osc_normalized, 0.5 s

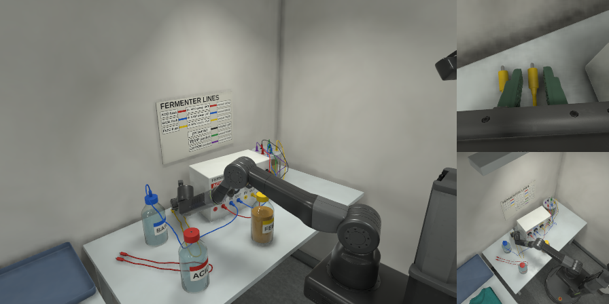R 919 128 777, 67 -23 -70, -32 -95 0, 27. Base. Camera -205 795 1537, 70 -64 -33, -68 -73 -3

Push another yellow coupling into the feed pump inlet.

[-0.001, -0.004, -0.013, 0.000, 0.000, 0.000, 1.00, 0.000, 0.000, 0.000]
